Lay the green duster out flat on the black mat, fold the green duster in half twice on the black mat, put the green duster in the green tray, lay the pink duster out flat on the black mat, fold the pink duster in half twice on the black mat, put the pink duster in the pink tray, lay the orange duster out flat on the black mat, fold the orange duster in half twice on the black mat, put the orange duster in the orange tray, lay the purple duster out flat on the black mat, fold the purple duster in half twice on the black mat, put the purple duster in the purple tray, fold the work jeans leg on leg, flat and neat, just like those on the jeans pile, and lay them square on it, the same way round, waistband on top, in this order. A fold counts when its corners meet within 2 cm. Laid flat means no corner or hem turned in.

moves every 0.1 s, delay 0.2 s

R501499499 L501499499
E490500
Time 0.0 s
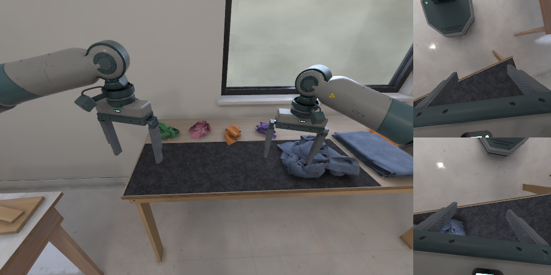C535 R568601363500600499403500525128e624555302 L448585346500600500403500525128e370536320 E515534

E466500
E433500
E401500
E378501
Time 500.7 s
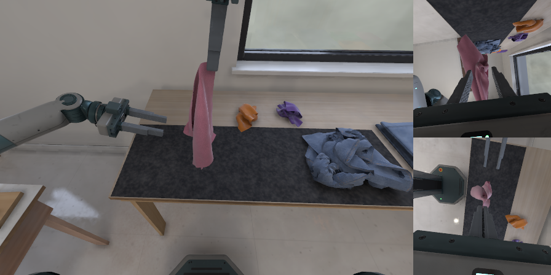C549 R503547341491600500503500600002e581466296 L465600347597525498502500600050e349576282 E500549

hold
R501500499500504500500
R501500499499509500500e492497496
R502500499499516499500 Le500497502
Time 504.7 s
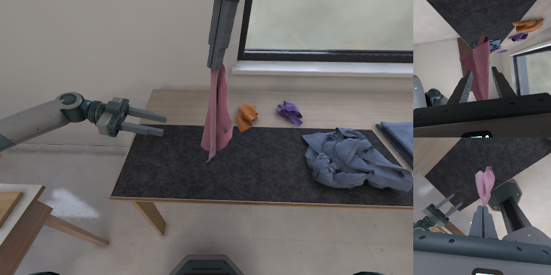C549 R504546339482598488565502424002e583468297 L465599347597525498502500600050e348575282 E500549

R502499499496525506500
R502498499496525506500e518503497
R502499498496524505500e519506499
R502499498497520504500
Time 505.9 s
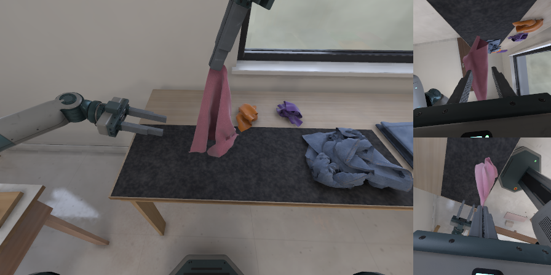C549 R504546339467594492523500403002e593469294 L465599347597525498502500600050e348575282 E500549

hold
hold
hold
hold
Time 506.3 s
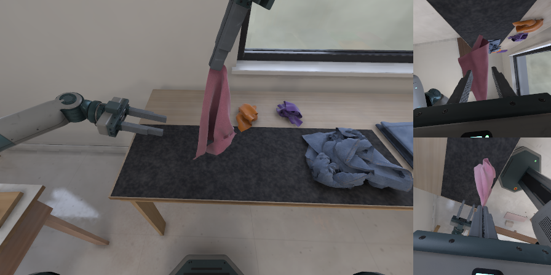C549 R504546339467594492524500403002e593469294 L465599347597525498502500600050e348575282 E500549

hold
hold
hold
hold
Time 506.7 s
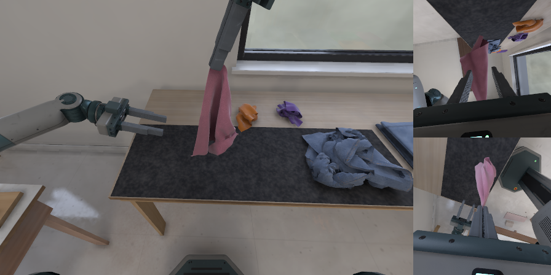C549 R504546339467594492524500403002e593469294 L465599347597525498502500600050e348575282 E500549

R503500498
R504500498
hold
hold
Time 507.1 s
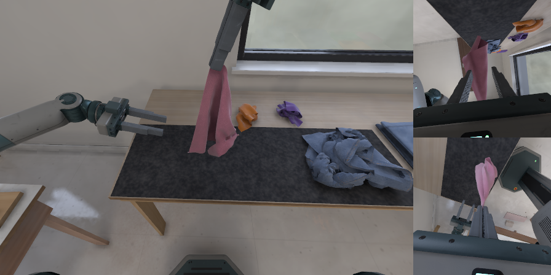C549 R505546339467594492524500403002e594469294 L465599347597525498502500600050e348575282 E500549

hold
R501499499
hold
hold
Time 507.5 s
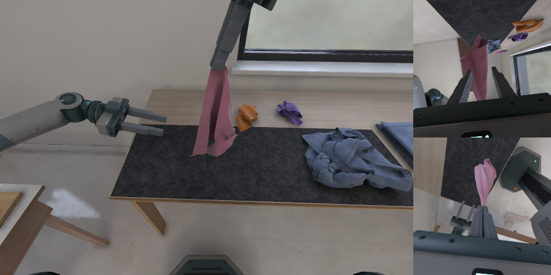C549 R505546339467594492524500403002e594469294 L465599347597525498502500600050e348575282 E500549

hold
hold
hold
hold
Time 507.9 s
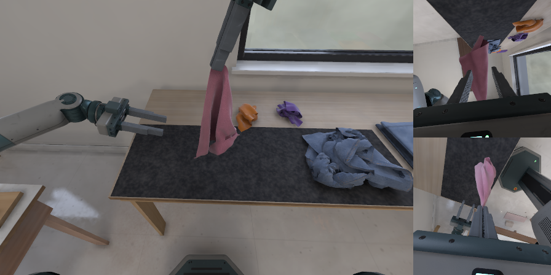C549 R505546339467594492524500403002e594469294 L465599347597525498502500600050e348575282 E500549

hold
hold
hold
hold
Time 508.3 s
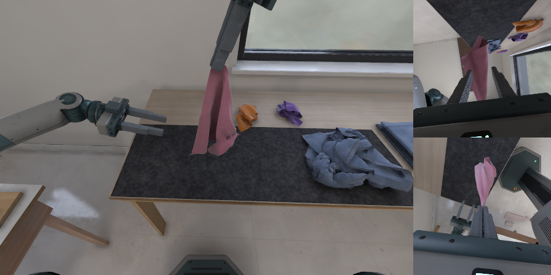C549 R505546339467594492524500403002e594469294 L465599347597525498502500600050e348575282 E500549

hold
hold
hold
hold
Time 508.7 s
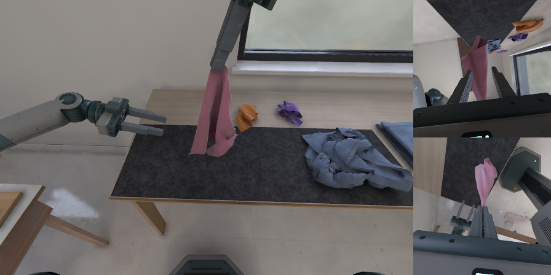C549 R505546339467594492524500403002e594469294 L465599347597525498502500600050e348575282 E500549

hold
hold
hold
hold
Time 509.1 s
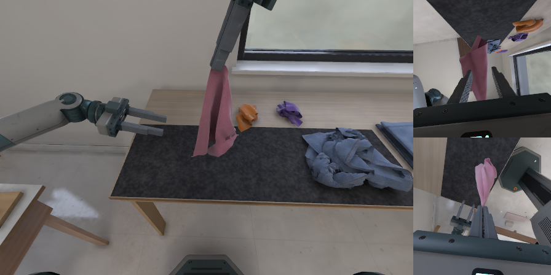C549 R505546339467594492524500403002e594469294 L465599347597525498502500600050e348575282 E500549

hold
hold
hold
hold
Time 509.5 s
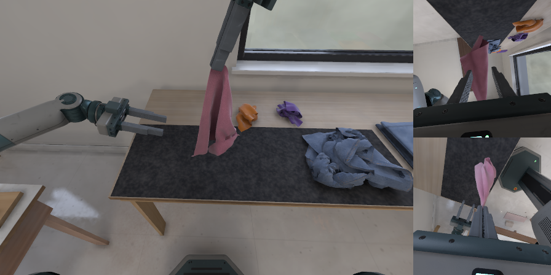C549 R505546339467594492524500403002e594469294 L465599347597525498502500600050e348575282 E500549

hold
L501499491501498501490
L501500483501497501500
L500501473500495501500
L500502467500493501500
L501503462500492501500
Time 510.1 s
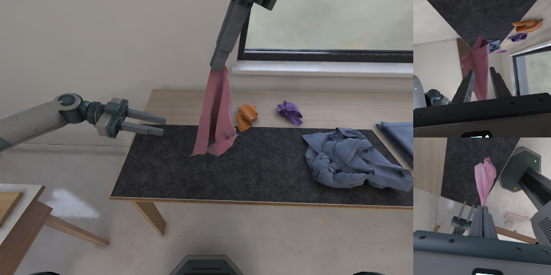C549 R505546339467594492524500403002e594469294 L465599345597526500500500600040e346574278 E500549

L502504460500491502500
L504505460500490502500
L507507462499489502500
L510510467499486503500
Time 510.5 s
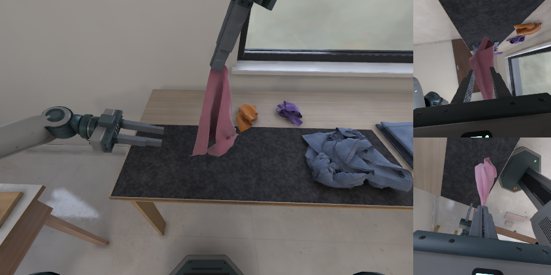C549 R505546339467594492524500403002e594469294 L465601334596528508491500600040e341570267 E500549

L515512474499485503500
L523512485500488502500e502488511
L531510494
L531507500
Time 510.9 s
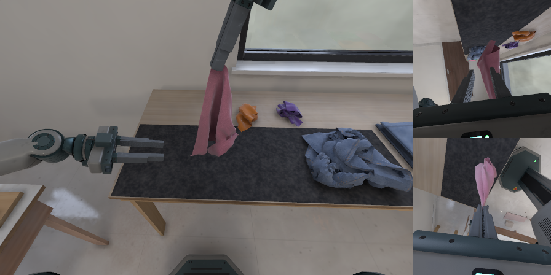C549 R505546339467594492524500403002e594469294 L469605324592531522476500597040e339566262 E500549

L526505503
L521503504
L518503504e510503525
L517503504
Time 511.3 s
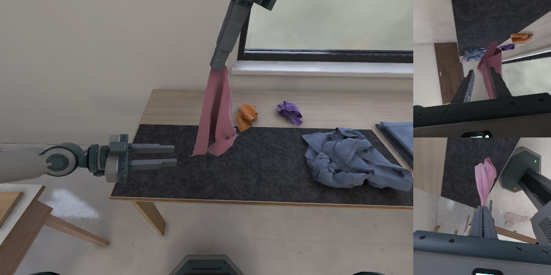C549 R505546339467594492524500403002e594469294 L477607324591531526473500596040e342563273 E500549

L517504505
L515504506
hold
hold
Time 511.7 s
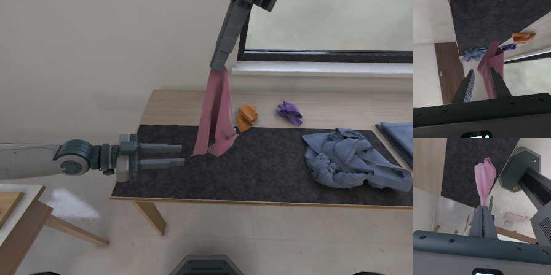C549 R505547339467594492524500403002e594469294 L482609326592531525473500596040e345570278 E500549

hold
hold
hold
hold
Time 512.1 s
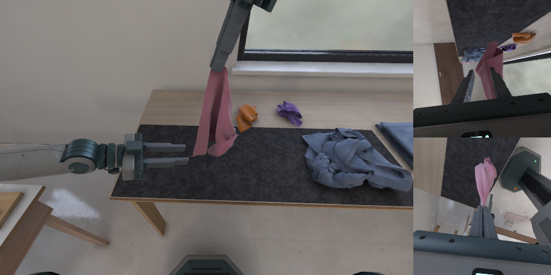C549 R505547339467594492524500403002e594469294 L484610327591531526473500596040e346571278 E500549

L505500500
L509500501
L514501502
L517501503
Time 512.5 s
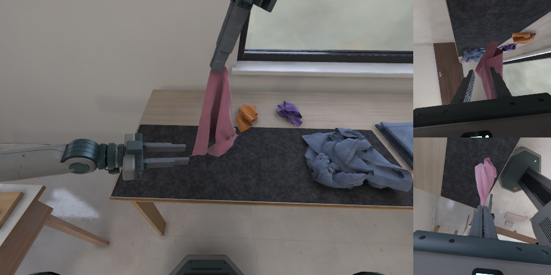C549 R505547339467594492524500403002e594469294 L485610327591531526473500596040e346573279 E500549

L519502503
L518502503
L516502502
L512501501
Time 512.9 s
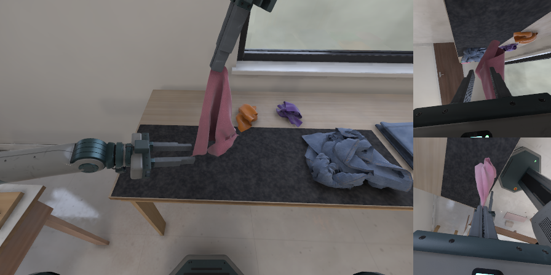C549 R505547339467594492524500403002e594469294 L490611329591531526473500596040e350579282 E500549

L508501499
hold
hold
hold
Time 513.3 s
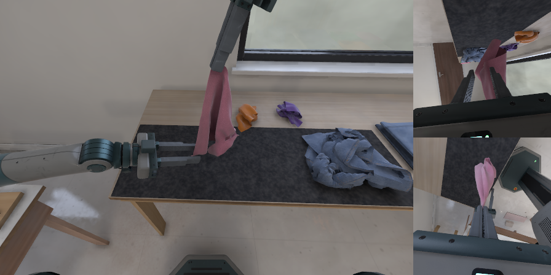C549 R505547339467594492524500403002e594469294 L492612329591531526473500596040e352583284 E500549

L501499499500500500460
hold
hold
hold
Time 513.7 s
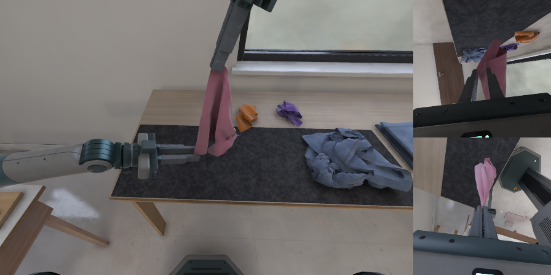C549 R505547339467594492524500403002e594469294 L493612329591531526473500596002e352583284 E500549

hold
hold
hold
hold
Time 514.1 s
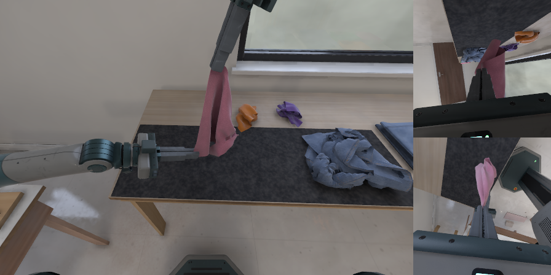C549 R505547339467594492524500403002e594469294 L492612329591531526473500596002e352583284 E500549

hold
R503502499 L496495500500502503500e498483507
R506505498 L491490501499505507500e496468510
R509510497 L485485503498508511500
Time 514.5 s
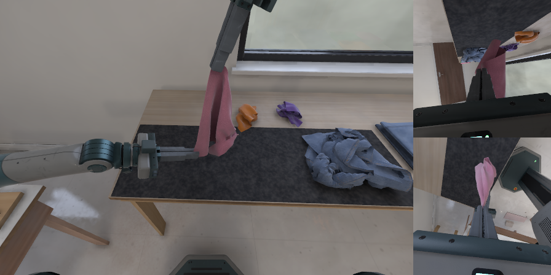C549 R505547339467594492524500403002e594469294 L492611329591532526473500596002e352582284 E500549

R511513497 L482481503498510514500e496455511
R513515496500500502500 L480479503498512516500
R513515495499500503500 L478478503497513518500
R513514494499500505500 L478476502497512519500
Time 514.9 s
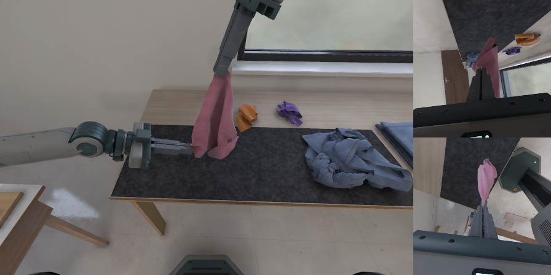C549 R508550339467594492524500403002e597470294 L486606331588544517482499598002e350568287 E500549

R514514494498499505500 L478476502497510520500
R514514494498499506500 L478475502498508521500
R514514494498499507500 L477476502499506522500
R513514494499499507500 L477476503499505522500
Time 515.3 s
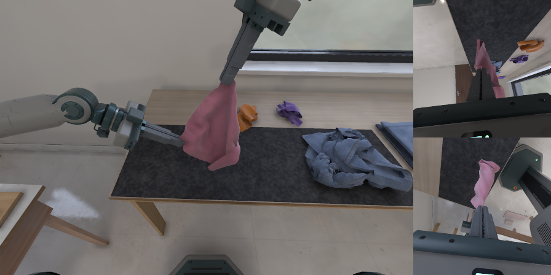C549 R511555337462592491524500403002e604474295 L479599332578562506493499600002e351558291 E500549

R513515495499499507500 L476476503499504523500
R513515495499498507500 L477477503500504523500
R512516495498498506500 L478477503500504523500
R512516495498499506500 L480477503500503523500
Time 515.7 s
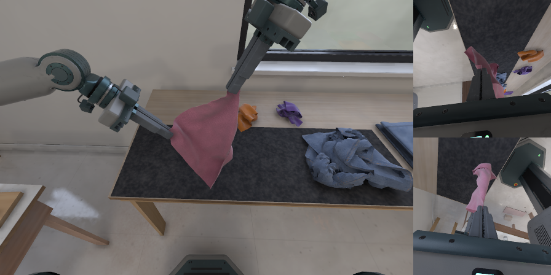C549 R515560336455589489526501403002e612480295 L471592333562579501499499600002e354547296 E500549

R512516495498499505500e523525506 L482476503500503523500e525460523
R512516496499499505500e525530507 L484475503500502523500
R512516496499499504500 L485474503500501523500
R511516496499499504500 L485472503500500524500
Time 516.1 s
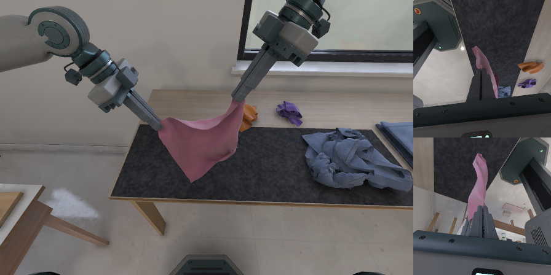C549 R519565335451586486527500404002e620488297 L465584334541591499502500600002e361535302 E500549

R510516496499499504500 L485471503501500523500
R507514496499500504500 L486474503501500520500
R505511496499500503500 L489479502501500516500
L493487501
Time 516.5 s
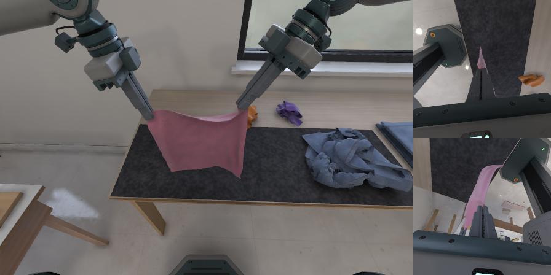C549 R522570334447583484528500404002e625494297 L460576336518598499502500600002e370523308 E500549

hold
L498497500
R499500499 L499498499500500501500
hold
